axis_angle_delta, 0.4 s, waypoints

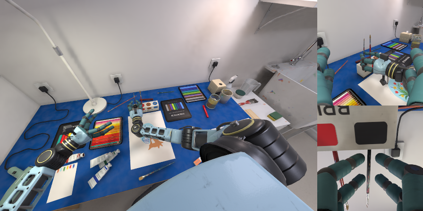R 636 -191 102, 94 -34 -3, 34 94 2, 14, tips 19 -15 131, 19 15 132, -19 15 131, -19 -15 132. L 522 25 225, 38 -93 0, -93 -38 0, 112, tips 19 66 131, 19 -66 131, -19 -66 131, -19 66 131. Base. Head -34 49. Camera 118 -43 670, 54 -37 -75, -56 -83 0

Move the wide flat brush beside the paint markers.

right position: -5.1 1.9 2.4; rotation: 0.13 -0.84 -0.52 0.1; thumb: 0.0 0.0 0.0; index: 0.0 0.0 0.0; middle: 0.0 0.0 0.0; ring: 0.0 0.0 0.0
left position: 0.0 0.0 0.0
base: 0.0 0.0 0.0
